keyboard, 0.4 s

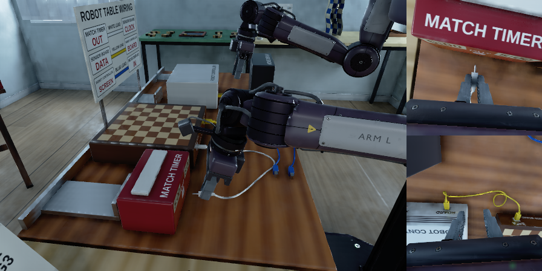R 120 283 940, -20 98 -1, 6 0 -100, 34. L 4 391 434, -31 95 1, 3 0 100, 10. Base. Camera 1216, 0 50 87, 100 1 0

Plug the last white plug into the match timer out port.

L> a14 f1 w1 e4 x10
